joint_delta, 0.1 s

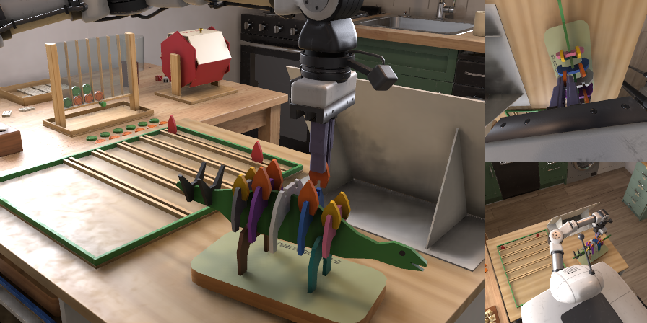R joints 17 103 94 78 76 89 -10, 574 -498 205, -1 0 -100, -99 -10 1, 5. Torso joints 649. Base. Camera -56 -838 487, 74 56 -37, 60 -80 0

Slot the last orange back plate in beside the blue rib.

R500499501501501498500495 B500500500
